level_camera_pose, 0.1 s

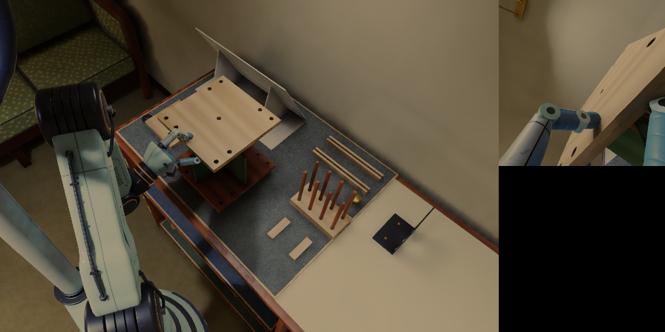R -148 744 614, 70 -26 67, 20 97 17, 110, tips 0 17 124, 72 49 144, -71 47 146. Base. Camera 1876, 0 83 56, 100 0 0
R463686403570474567520597517110t500500500i500500500m500500500 B500500500

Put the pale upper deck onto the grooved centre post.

R463688403570472566522596518095t500514477i497484504m506482505
